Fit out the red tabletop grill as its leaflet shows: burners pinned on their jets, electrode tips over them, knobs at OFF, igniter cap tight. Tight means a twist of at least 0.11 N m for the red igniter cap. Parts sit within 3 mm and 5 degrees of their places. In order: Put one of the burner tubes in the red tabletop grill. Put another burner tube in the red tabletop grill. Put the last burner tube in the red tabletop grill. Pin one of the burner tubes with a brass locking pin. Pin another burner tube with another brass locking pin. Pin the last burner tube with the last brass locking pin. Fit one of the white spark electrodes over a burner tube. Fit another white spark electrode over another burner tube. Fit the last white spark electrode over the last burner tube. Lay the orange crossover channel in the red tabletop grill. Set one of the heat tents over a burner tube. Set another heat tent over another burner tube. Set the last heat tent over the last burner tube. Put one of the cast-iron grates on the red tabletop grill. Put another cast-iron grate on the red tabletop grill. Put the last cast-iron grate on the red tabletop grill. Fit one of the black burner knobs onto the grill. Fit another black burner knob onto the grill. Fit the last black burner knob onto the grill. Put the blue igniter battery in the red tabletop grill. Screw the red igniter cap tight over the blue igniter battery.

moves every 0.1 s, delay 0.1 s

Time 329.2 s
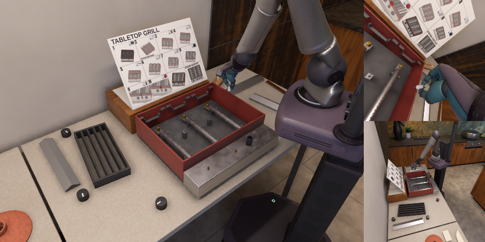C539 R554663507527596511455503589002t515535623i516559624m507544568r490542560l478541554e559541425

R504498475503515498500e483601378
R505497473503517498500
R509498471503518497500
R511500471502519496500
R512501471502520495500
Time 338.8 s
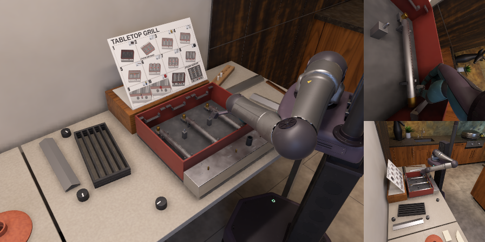C539 R573691479545589499513495599000t515537623i516558625m507544564r490543557l478542552e567612372

hold
hold
R501501501
R501502501
hold
R501503501
hold
R501504501
hold
R501504501
hold
Rt504517493i503484494m500500499r500500499
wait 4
R501505501
hold
hold
R501505501500500500500
hold
hold
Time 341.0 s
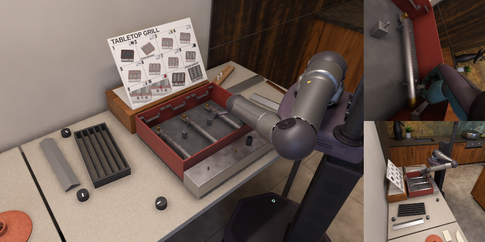C539 R573692479545589499513494599000t514537623i516557624m507545562r490543556l478542551e567612372

hold
R501504501t505515495i502487495
R501503501t504513496i501489496
Rt504511497i501490497
R501502501i501491497
R501501501t504510497i501492497
R501500501i501493498
R501500501t504509498
R501499501
hold
Ri501493498
R500500501
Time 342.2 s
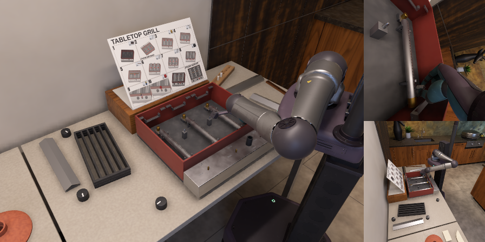C539 R573691479545589499513495599001t516536624i516558625m507545562r490543556l478542551e567612372

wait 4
R501499501
hold
hold
R501499501
hold
R501498501
hold
Rt501508497
hold
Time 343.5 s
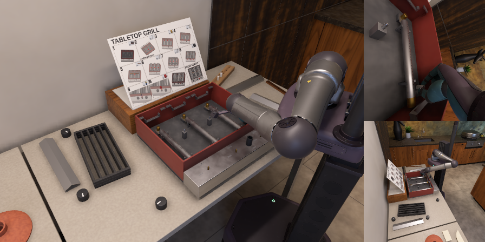C539 R573691479545589499513495599001t517536624i516558625m507545562r490543556l478542551e567611372

hold
hold
Rt500506498i501494498
Rt500502499i500498499
Rt500499500i500501500
Rt500497500i499503500
